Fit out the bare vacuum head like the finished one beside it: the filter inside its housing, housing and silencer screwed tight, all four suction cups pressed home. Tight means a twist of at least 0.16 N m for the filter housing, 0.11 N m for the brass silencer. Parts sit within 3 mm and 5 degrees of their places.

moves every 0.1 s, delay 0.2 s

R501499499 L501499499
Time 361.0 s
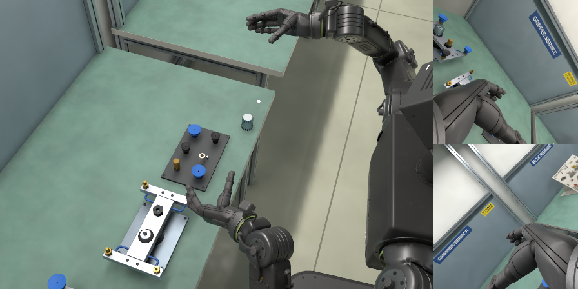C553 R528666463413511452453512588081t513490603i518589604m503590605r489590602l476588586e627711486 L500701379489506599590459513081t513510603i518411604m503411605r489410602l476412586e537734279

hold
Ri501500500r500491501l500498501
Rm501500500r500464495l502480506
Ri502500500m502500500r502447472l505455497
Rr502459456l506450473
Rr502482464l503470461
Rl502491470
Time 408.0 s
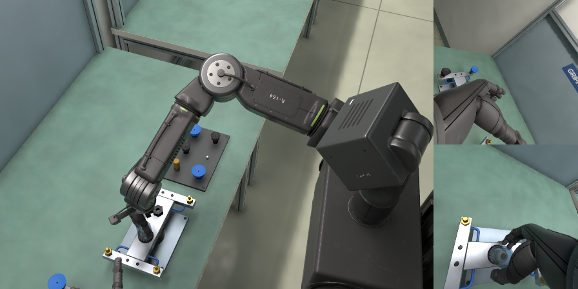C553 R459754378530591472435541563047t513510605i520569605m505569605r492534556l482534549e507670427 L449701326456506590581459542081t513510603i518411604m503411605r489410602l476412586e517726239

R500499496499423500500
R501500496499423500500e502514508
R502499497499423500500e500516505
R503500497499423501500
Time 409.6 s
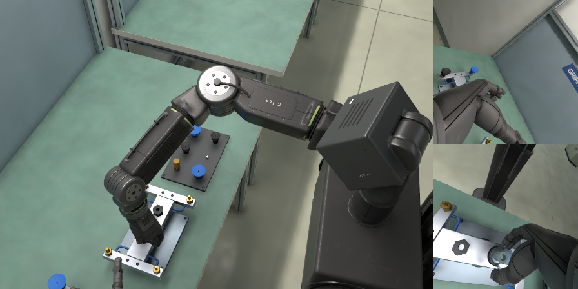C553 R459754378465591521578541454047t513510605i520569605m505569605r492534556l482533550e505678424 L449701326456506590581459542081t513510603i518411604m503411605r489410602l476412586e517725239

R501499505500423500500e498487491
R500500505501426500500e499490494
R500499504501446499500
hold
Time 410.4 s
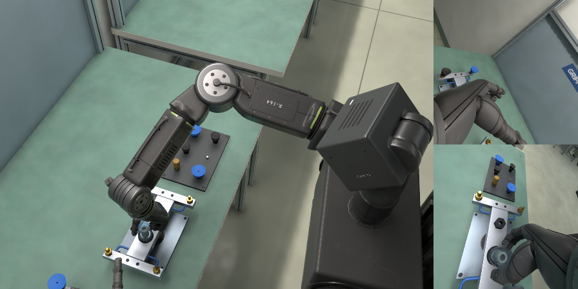C553 R459754378469591475571540558047t513510605i520569605m505569605r492534556l482533550e504673422 L449701326456506590581459542081t513510603i518411604m503411605r489410602l476412586e517726239

Rt500503500i500497500m500497500
Rt500505500i500495500m500495500
Ri500495500m500495500
Rt500505500i500495500m500495500
Rt500499500i500495500m500495500
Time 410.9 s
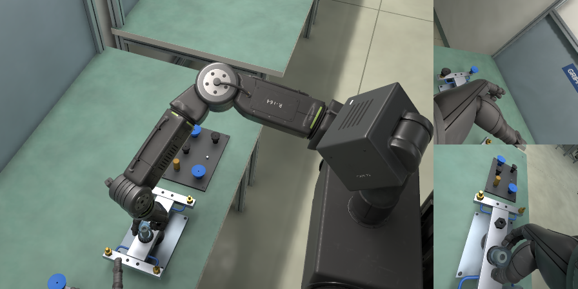C553 R459754378468591474571541558040t513513605i520565605m505565605r492534556l482533550e504673422 L449701326456506590581459542081t513510603i518411604m503411605r489410602l476412586e517726239

Ri500499500m500495500
Rt500505499i500498499m500499499
Rt501516498i499494499m500496499r500500498l501500498
Rt502523495i499490498m500492497
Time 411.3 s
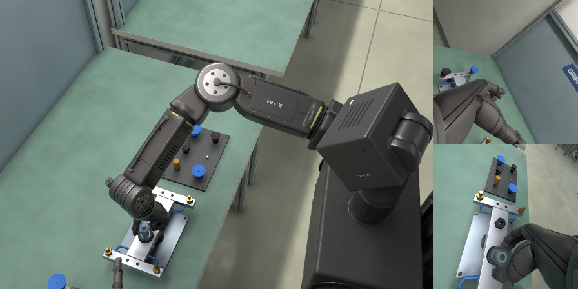C553 R459754378468591474571541558037t513512605i520562605m505561605r492534556l482533550e504673422 L449701326456506590581459542081t513510603i518411604m503411605r489410602l476412586e517726239

Rt502524494i499489498m500490497r500500497l501500498
R501500501500504500500t502524494i499488498m500488496l501500498
R502500500500524500500t502523494r500500498
R503500498500546501500r500500498l500500498e499502498
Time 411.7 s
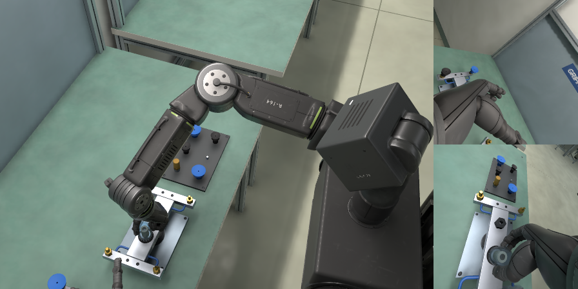C553 R459754378469592475571540558034t512515604i520561605m505562605r492534553l483533547e504673422 L449701326456506590581459542081t513510603i518411604m503411605r489410602l476412586e517726239

R503500496500564501500t504523494r500500498l500500498
R502500496499573501500e499501499
R501500496499576501500t505524494r500500498l500500498e500500501
R500500496499577501500e501499503
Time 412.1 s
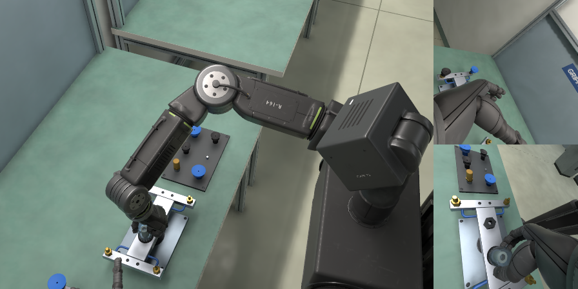C553 R459754378460591497591540510034t511515604i521561605m506562605r492534551l482533545e504674421 L449701326456506590581459542081t513510603i518411604m503411605r489410602l476412586e517726239

R499500497500577501500e503503508
R498500498500578501500r500501498l500501499
R498500498499578501500
R498500499499578501500e504489506
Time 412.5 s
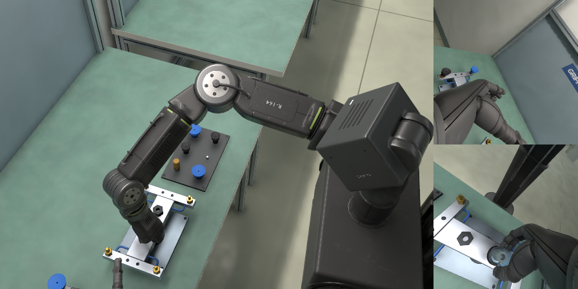C553 R459754377470591528568541439034t511515605i521561605m506562605r492534549l482533544e504674423 L449701326456506590581459542081t513510603i518411604m503411605r489410602l476412586e517726239

R497500500500577501500e504488505
R497500501500577501500t507524493r500501499l500501500
R497500502500577501500e505491507
R498500503500577501500e504496508
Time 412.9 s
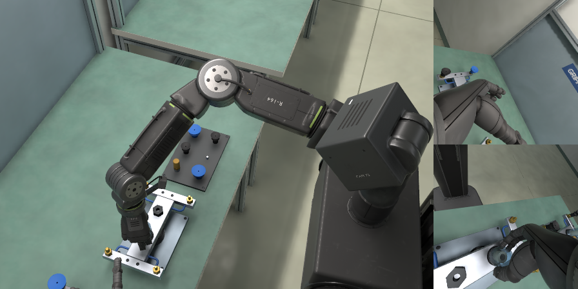C553 R459754377501591541499541409034t511515605i521561605m505562605r492535547l482534543e506671425 L449701326456506590581459542081t513510603i518411604m503411605r489410602l476412586e517726239

R499500504500577500500e505497509
R500500504500577500500e503499506
R501500505501578500500e502500504
R501500505501578500500e500499500
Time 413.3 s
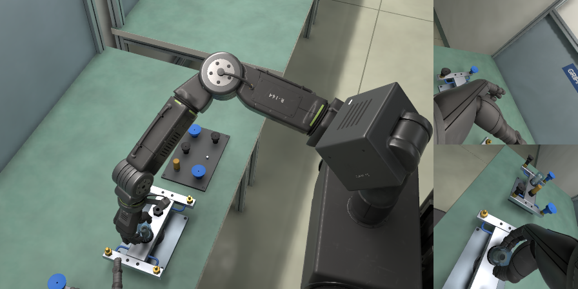C553 R458754378531591526431540440034t512516604i521561606m505562605r492535547l482535543e507669428 L449701326456506590581459542081t513510603i518411604m503411605r489410602l476412586e517726239

R502501505501577500500
R503501505501577500500t506522494i498487497m499486496r499501500e497501495
R504501504501577499500e496501492
R505501504501578499500e495500489
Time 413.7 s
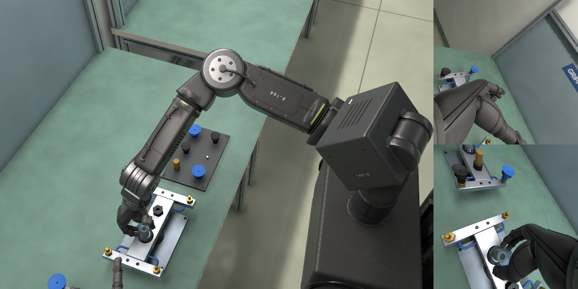C553 R458754378540592494409540512034t513516604i521562606m505563605r492536547l482535543e508668428 L449701326456506590581459542081t513510603i518411604m503411605r489410602l476412586e517725239

R505500503500577499500e494498486
R506500502500577499500t503523494m500488496e494503488
R506500501500577499500e494504488
R506501501500577499500
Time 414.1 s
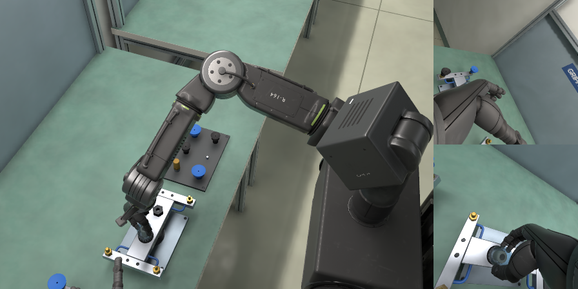C553 R459754379522591466449541576034t514515604i520562605m504562605r491536547l482535543e507668425 L449701326456506590581459542081t513510603i518411604m503411605r489410602l476412586e517726239

R506501500500577499500
R506501499500574499500e494499483
R504500499500554499500t502523494e496495485
R503500499499531499500e497494488
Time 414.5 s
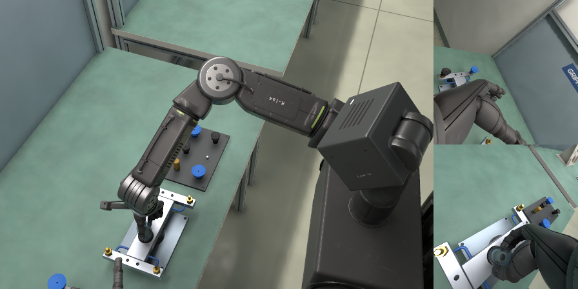C553 R459754379489591461522540589034t514515604i520561605m505561605r491536547l482535543e505669421 L449701326456506590581459543081t513510603i518411604m503411605r489410602l476412586e517726239

R502500500499513500500
hold
hold
hold
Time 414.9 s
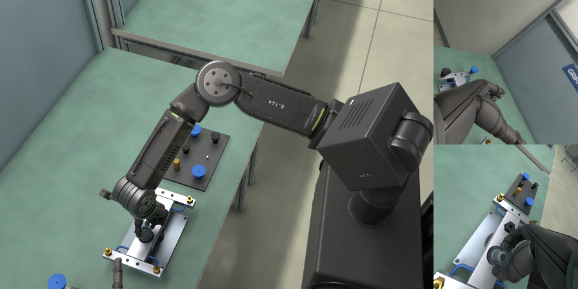C553 R459754378480592465545540580034t513515604i520561605m505561605r491536547l482535543e504667418 L449701326456506590581459542081t513510603i518411604m503411605r489410602l476412586e517726239

Rt502518496i499491498m500491498
Rt501506499i499497499m500497499
Rt500499500i500501500m500501500
Rt500499500i500501500m500502500
Rt500499500i500502500m500503500
Rt500498500i500502500m500503500
Rt500495500i500506500m500505500r500499501l500500501
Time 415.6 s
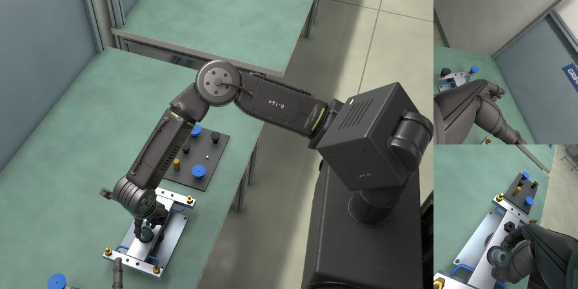C553 R459754378480591465545541579039t513512604i520564605m505564605r491536547l482535543e505667418 L449701326456506590581459542081t513510603i518411604m503411605r489410602l476412586e517725239

Rt500496500i500505500r500500503l500499503
Rt500499500r500499504l500499502
Rr500499502l501499504
R501499501500496500500r501498503
R499499501500477500500r500499503l500500502
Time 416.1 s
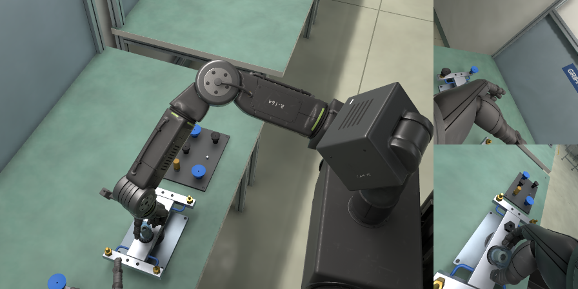C553 R459754378480591465545541579047t513509604i520569605m505568605r491535550l481534546e505667418 L449701326456506590581459542081t513510603i518411604m503411605r489410602l476412586e517725239

R498499502500455500500m501501500r500499503l500500501
R497500501500438500500l500500501
R498500501500430500500r500500502e505507517
R497500500500427500500l500500501
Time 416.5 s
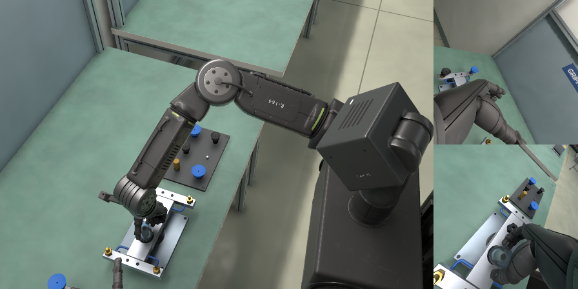C553 R459754378490591460522541589047t513510604i520569605m505569605r492533554l482533548e505667420 L449701326456506590581459542081t513510603i518411604m503411605r489410602l476412586e517725239

R497499499500426500500
R497499499500425501500
R498499497500425501500e505506514
R499500497500425501500
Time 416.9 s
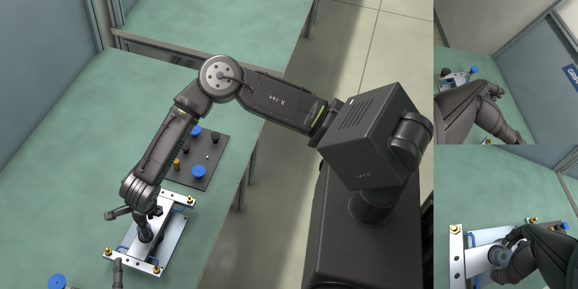C553 R459754378522591465452541578047t513510604i520569605m506569605r492533555l482533549e506670426 L449701326456506590581459542081t513510603i518411604m503411605r489410602l476412586e517725239

R500499497500425501500
R500499497499426500500e503511510
R501499497499426500500
R502499497499426500500
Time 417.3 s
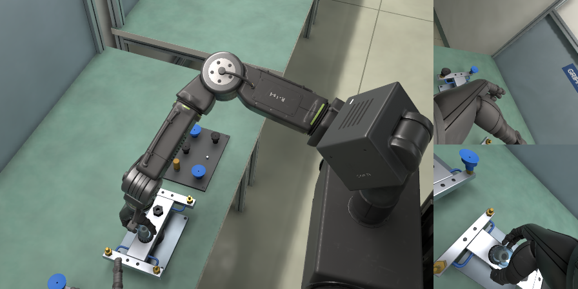C553 R459754378540591493410541518047t513510604i520569605m506569605r492533555l482533550e508672430 L449701326456506590581459542081t513510603i518411604m503411605r489410602l476412586e517725239

R503499497499425501500e499518504
R504500497500425501500
R504500498500425501500
R505500498499425501500
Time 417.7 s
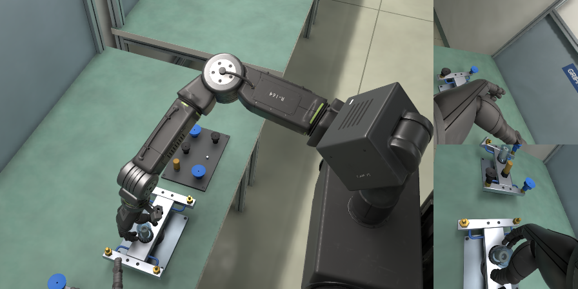C553 R459754378534591524426541447047t513510604i520569605m506569605r492533555l482533550e508677431 L449701326456506590581459542081t513510603i518411604m503411605r489410602l476412586e517726239

R505499499499425500500e496516494
R505499500499425500500e495509491
R505499501500425500500e494508489
R505499501500425500500e494506488
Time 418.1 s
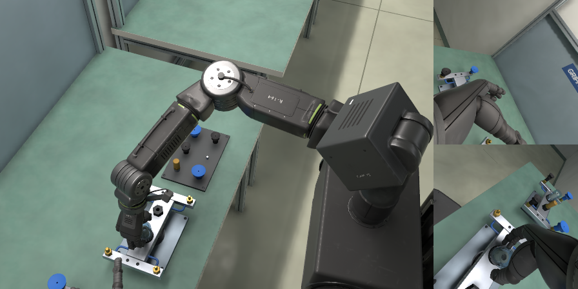C553 R459754378505591541488541410047t513510604i520569605m506569605r492533555l482533550e507682431 L449701326456506590581459543081t513510603i518411604m503411605r489410602l476412586e517726239

R505500502500425500500e493496485
R505500503500425500500e492486482
R504499504500425500500e493484483
R503499504500425500500e495484485
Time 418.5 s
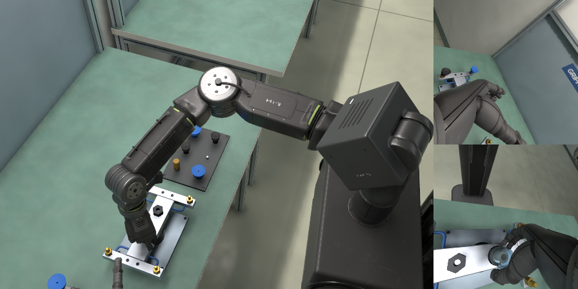C553 R459754378474591532558541429047t513510604i520569605m506569605r492533555l482533550e505682427 L449701326456506590581459542081t513510603i518411604m503411605r489410602l476412586e518725239

R502499504500428500500e497485488
R502499504500448499500
R502499503500470499500
hold
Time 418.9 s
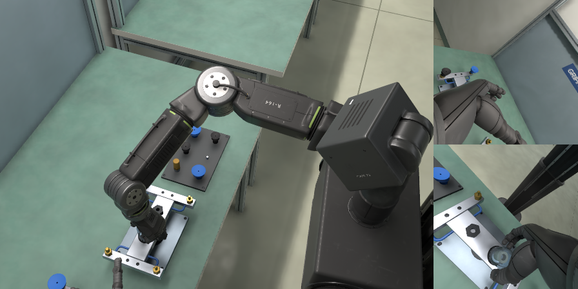C553 R459754378459591503591541493047t513510604i520569605m506569605r492533555l482533550e504677423 L449701326456506590581459542081t513510603i518411604m503411605r489410602l476412586e517726239

hold
hold
R501500500
Rt499503500i500497500m500498500l501499501
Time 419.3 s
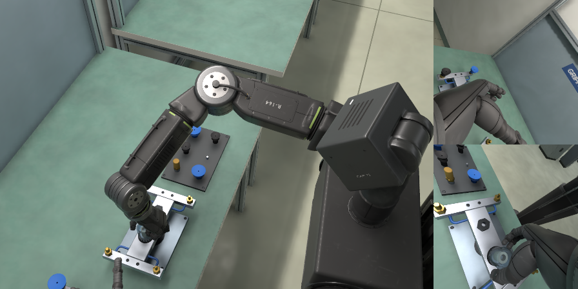C553 R459754378460592496591540509047t513510604i520569605m506569605r492533555l482533550e504676423 L449701326456506590581459542081t513510603i518411604m503411605r489410602l476412586e517726239

Rt499505500i500495500m500495500
Rt500505500i500495500
Rt500504500i500495500m500495500
Rt500499500i500495500m500496500
Ri499500500m500496500
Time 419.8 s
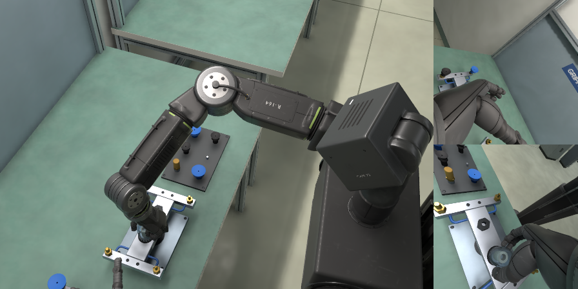C553 R459754378460592496591540508038t512513605i520563605m506563605r492533556l482532550e504676422 L449701326456506590581459542081t513510603i518411604m503411605r489410602l476412586e517726239

Rt500505500i499498500m500499500
Rt501516497i499493498m499494498r500501498l500500498
Rt502525494i499488497m499490496r500500497
Rm499489496l501500498
R502499500500504501500t502525494i499488498m500486496r500500498l501500498
R502499499500523501500t502526492i499487497r500500498
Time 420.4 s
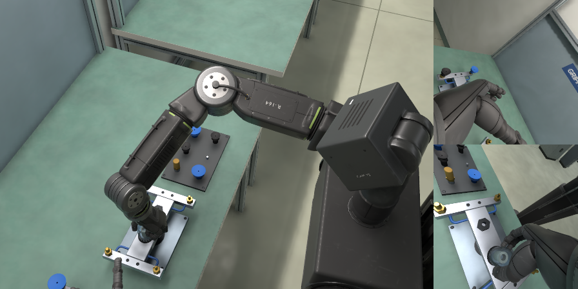C553 R459754378460592496591540508034t512515604i520561605m505562605r492534553l482533549e504677422 L449701326456506590581459542081t513510603i518411604m503411605r489410602l476412586e517726239

R501499498500546501500r500500498l500500498e500500501
R500499497500564501500t503527492m499486495r500500498l500500498
R499499497500573501500m499485495r500500498e502496504
R498499497500576501500r500500498l500501498
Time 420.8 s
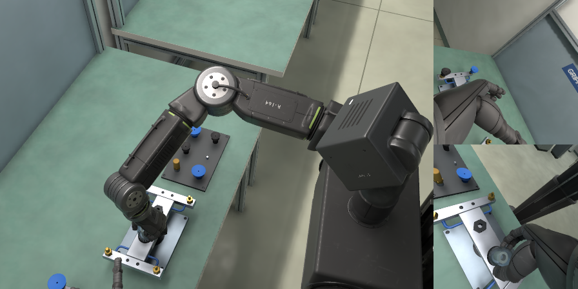C553 R459754378461592508590540483034t511515604i521560605m506562605r492533551l482533546e504677423 L449701326456506590581459542081t513510603i518411604m503411605r489410602l476412586e517725239

R498500498500577501500e503489504
R497500499500577501500
R497500500500577501500t504526492r500501499l500501499
R497500501501577501500
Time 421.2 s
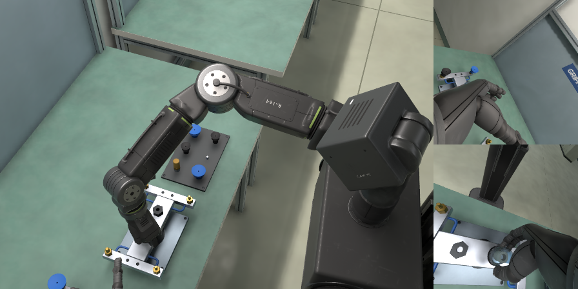C553 R459754378479592535549540422034t511515604i521560605m505563605r492533549l482534544e505674424 L449701326456506590581459542081t513510603i518411604m503411605r489410602l476412586e517725239

R497500502501577501500e504488504
R497500503501577500500e505493507
R498500504501577500500t505526492r500501499l500501499e505496508
R499500505501577500500e503498506
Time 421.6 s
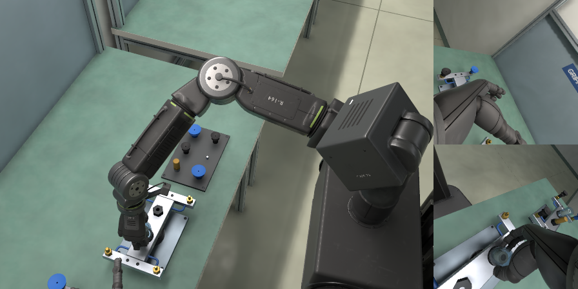C553 R459754377512591539474541412034t511515604i521560605m505563605r492534548l482534543e506670426 L449701326456506590581459542081t513510603i518411604m503411605r489410602l476412586e517726239

R500500505501577500500e502501505
R501500506501577500500e501499502
R502500506501577500500i497487497r499501499e499498497
R503500506501577499500e498500496
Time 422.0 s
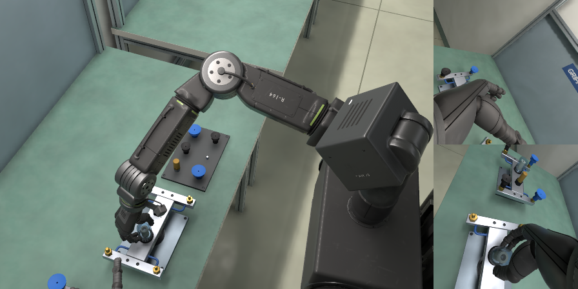C553 R458754378537591516417540461034t512516604i521561605m505563605r492535547l482535543e508669428 L449701326456506590581459542081t513510603i518411604m503411605r489410602l476412586e517725239

R504500505501577499500
R505500505501577499500
R505500504501577499500
R506500503501577499500t501525493i499486497
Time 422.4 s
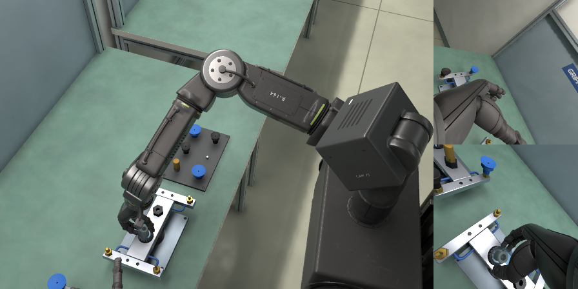C553 R458755378537591483416540535034t514516604i519562605m504563605r491536547l482535543e507669427 L449701326456506590581459542081t513510603i518411604m503411605r489410602l476412586e517725239

R507500503500576499500
R507500502500570498500
R507500501499561498500t507525493e495504490
R506500501500548498500
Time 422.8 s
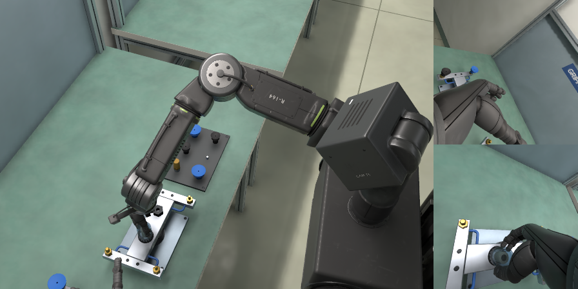C553 R458755378512592462470540586033t508516604i521561605m506563605r491536547l482535543e506669424 L449701326456506590581459542081t513510603i518411604m503411605r489410602l476412586e517725239

R506500500500537499500t513525493m499484495
R504500500499523499500
R503500500499513499500t517525493
Rt519525493i496487497
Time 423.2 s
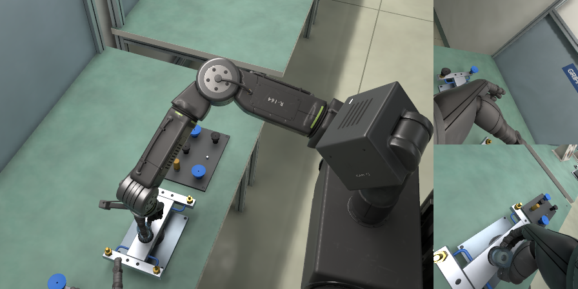C553 R459755379491592461516540590032t503517603i522560605m506563605r491536547l482535543e505669421 L449701326456506590581459542081t513510603i518411604m503411605r489410602l476412586e517725239

Rt521526493
hold
Rt522526492i495486496
Rt514520495i497489497m499489496
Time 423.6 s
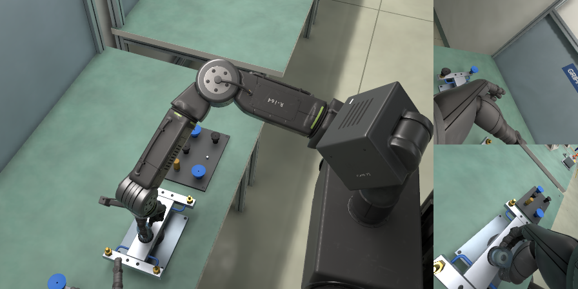C553 R459755379489592462522540589031t503517603i522560605m505562605r491536547l482535543e505669421 L449701326456506590581459542081t513510603i518411604m503411605r489410602l476412586e517725239

Rt506507500i498496499m500496499
Rt500499500i501500500m500501500
Ri500501500m501502500
Rt501498500i500501500m500503500
Rt501497500i499502500m500503500
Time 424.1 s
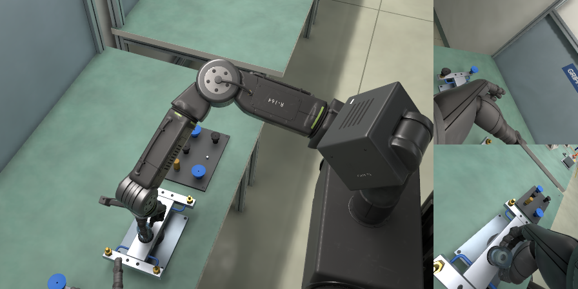C553 R459755379489592461523540589033t502516603i523561605m505562605r491536547l482535543e505670421 L449701326456506590581459542081t513510603i518411604m503411605r489410602l476412586e517725239

Rt503494500i499506500m500506500r500499501l500499501
Rt507489501i498512500m500510501
Rt508492501i498510500m500507500r500500504l501498504
Rt506496501i498505500m500503500r500499504
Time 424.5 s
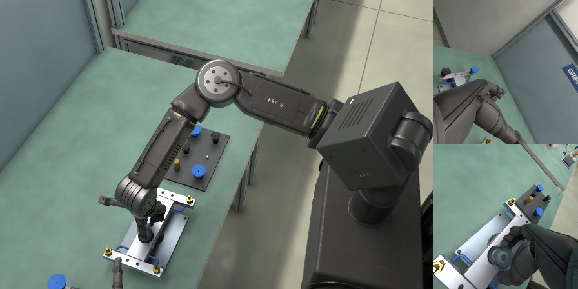C553 R459755378490591461524540588047t505509603i522569605m505570605r491535547l481535543e505670421 L449701326456506590581459542081t513510603i518411604m503411605r489410602l476412586e517725239

Rt504500501i499500500r500499506l501499505
hold
R501498501500497500500r500500503l500500502
R501496500503484500500r500500502l500500501
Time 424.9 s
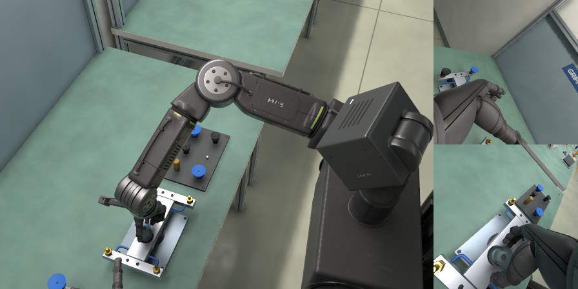C553 R459755378490591461524540588055t512506605i520573605m505573605r491534554l482533549e505670421 L449701326456506590581459542081t513510603i518411604m503411605r489410602l476412586e517725239

R500492500506469500500l500500501
R499485499509457500500e501486493
R499477501510452501500e504480496
R502471508510451502500e510473505
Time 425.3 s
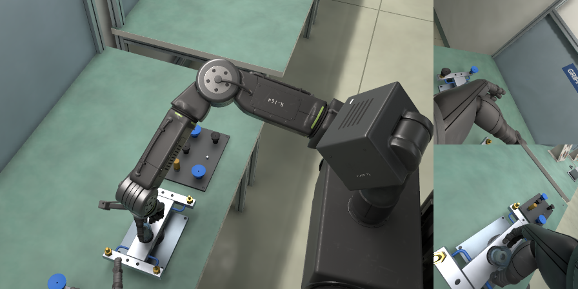C553 R459753378499593464500536593054t512506605i520573605m505573605r491534555l482533550e505668421 L449701326456506590581459542081t513510603i518411604m503411605r489410602l476412586e517725239

R506470519510453503500
R512479536509456504500
R517491550508457504500
R520502558507458505500e536502561
